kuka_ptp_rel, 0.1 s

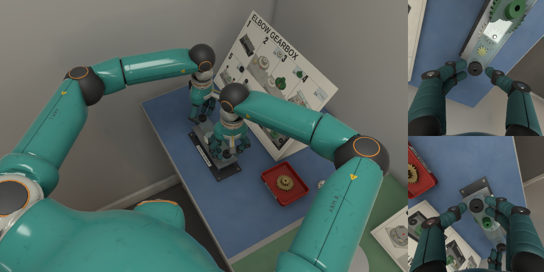R joints 100 40 -81 95 -88 80 140, 464 -32 107, 0 2 -100, -42 91 2, 32, tips 0 -25 145, 12 24 146, -12 24 146. L joints 93 37 -71 71 -94 89 -139, 564 89 108, 0 1 -100, -98 21 1, 32, tips 0 25 145, 12 -24 146, -12 -24 146. Torso joints 463. Base. Camera -32 -160 895, 54 22 -81, 37 -93 -1

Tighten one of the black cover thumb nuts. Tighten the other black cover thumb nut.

R: PTP_REL {A1 -0.22, A2 0.06, A3 0.29, A4 0.13, A5 -0.21, A6 0.05, A7 -11.30}
R: GRIP(35.5)
L: PTP_REL {A1 -0.06, A2 0.11, A3 0.04, A4 0.49, A5 -0.45, A6 -0.04, A7 11.76}
L: GRIP(35.3)
